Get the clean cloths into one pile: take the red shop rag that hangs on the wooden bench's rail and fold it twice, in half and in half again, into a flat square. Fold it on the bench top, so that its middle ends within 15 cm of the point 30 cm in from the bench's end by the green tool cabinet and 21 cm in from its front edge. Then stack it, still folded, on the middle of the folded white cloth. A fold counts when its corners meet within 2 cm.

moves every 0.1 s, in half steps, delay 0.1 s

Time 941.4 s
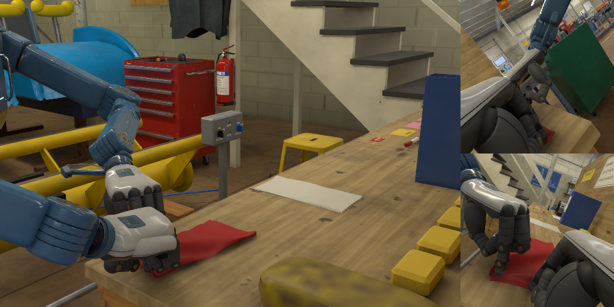C515 R456614458504590544572467561000t530563614i524570677m509562606r486557594l468555585e340519401 L446613477520589459461546580000t530437614i526438674m508439606r486443594l469445585e407566637

Li501506497
L498500503i501507497
Ri498508502 L498494503
L499482504i501507497
L500466507
Ri499506501 L508456516500498500500i499494503
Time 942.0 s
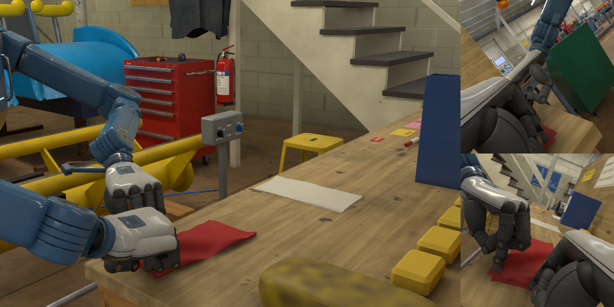C515 R457614458504590544572467561000t530563614i524571678m509562606r486557594l468555585e339519401 L446611478520589459461546580000t530437614i527444672m508439606r486443594l469445585e408566637

L523456529503494500500i498489505
L543466543503488502500i498490504e515470521
Ri499506501 L559480552503484502500e511478523
Ri499507501 L568488556503482502500i500498501e506486522
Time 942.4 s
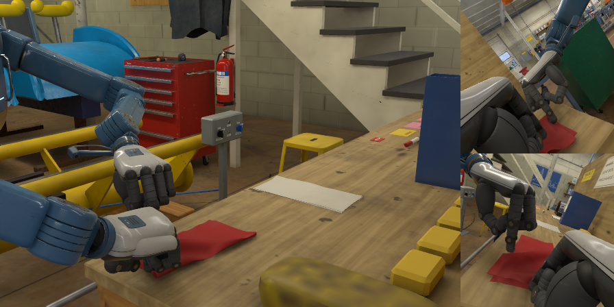C515 R457614459504590544572467561000t530563614i524570677m509562606r486557594l468555585e340519401 L453603485522590462455544578000t530437614i525434676m508439606r486443594l469445585e410560642

L571490559503480502500e505488521
L560492550504482501500
L544494539504486501500
L525494523503492500500
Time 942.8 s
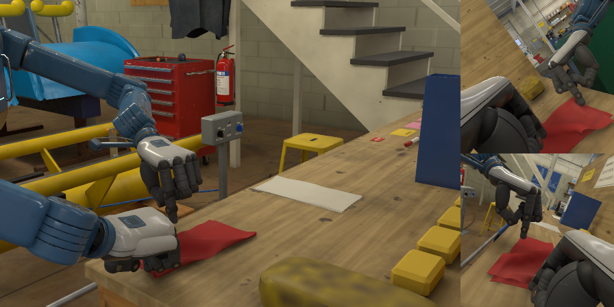C515 R457614458504590544572467561000t530563614i524570678m509562606r486557594l468555585e339519401 L468602497525591467444542572000t530437614i525432677m508439606r486443594l469445585e411558648

hold
Ri498507502
L497498500
Ri499506501
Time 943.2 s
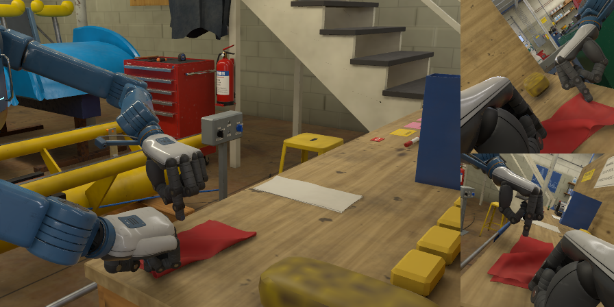C515 R457614458504590544572467561000t530563614i524572678m509562606r486557594l468555585e339519401 L470602499526591468443541571000t530437614i525432677m508439606r486443594l469445585e411558649

hold
Ri499505501
Ri499502500 L502498504
Ri500501500 L518502520
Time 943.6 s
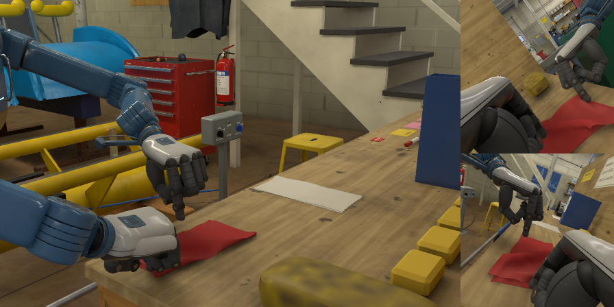C515 R457614458504590544572467561000t530563614i523575679m509562606r486557594l468555585e339519401 L470602499526591468443541571000t530437614i525432677m508439606r486443594l469445585e411558649

Ri500499500 L539508538
R496502502i500497500 L557518554
L564526558e504484525
Ri500497499 L554530549e503488517
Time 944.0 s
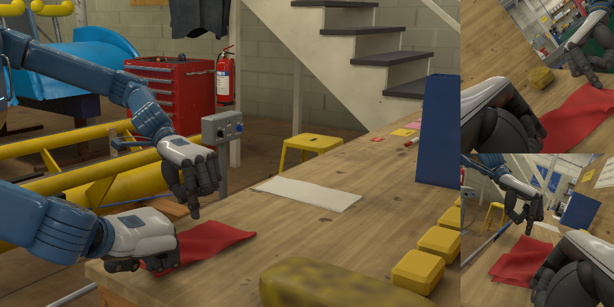C515 R456614458504590544572467561000t530563614i523575679m509562606r486557594l468555585e339519401 L480605508526591469443541571000t530437614i525432677m508439606r486443594l469445585e411556653

R496502499 L536530536e501500506
Ri500497499 L516528519e498508499
R494502498i502489497 L506522509500498500500e496514492
Ri501491497 L498514503e497510490
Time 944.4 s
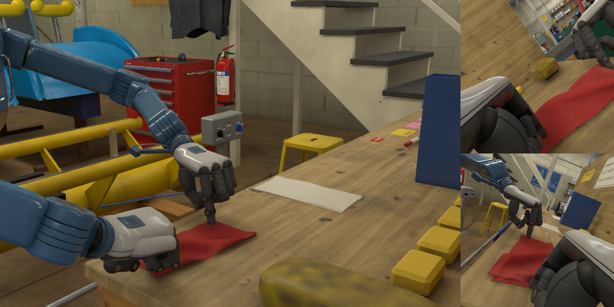C515 R456614458504590544572467561000t530563614i523575679m509562606r486557594l468555585e339519401 L487612514526591468443541571000t530437614i525432677m508439606r486443594l469445585e411555657

Ri502490497 L496510502e499506492
Ri501494498 Le499504492
Ri500496499 L499502502
Ri500496498 L502502504
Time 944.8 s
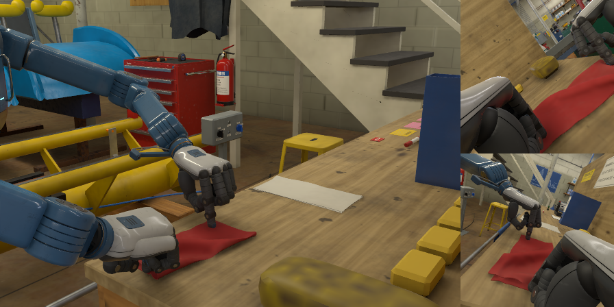C515 R456614458504590544572467561000t530563614i525567677m509562606r486557594l468555585e339519401 L487613514526591468442541571000t530437614i525431677m508439606r486443594l469445585e411557657

L504502508
Ri500497499 L507502510i499501500
Ri500499500 L507502510
Ri500498500 L507502510
